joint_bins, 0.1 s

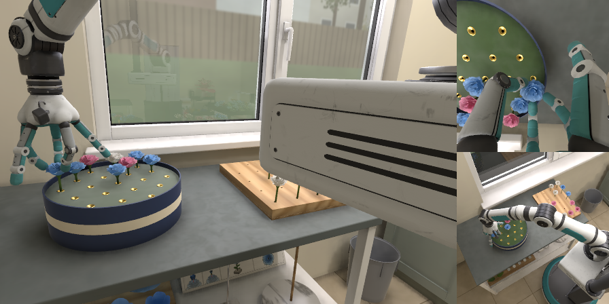R joints -28 61 62 0 57 3, 668 327 150, 0 0 -100, 91 42 0, 38, tips 0 -27 146, 90 -29 145, 16 22 147, -16 22 146, -100 -33 140. Torso joints 767. Base. Camera 8 370 347, 76 -59 -28, -61 -79 3

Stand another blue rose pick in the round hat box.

128 128 128 128 128 128 37 128 128 128 128 128 128 128 128 128 128 128 128 128 128 128 128 128 128 128
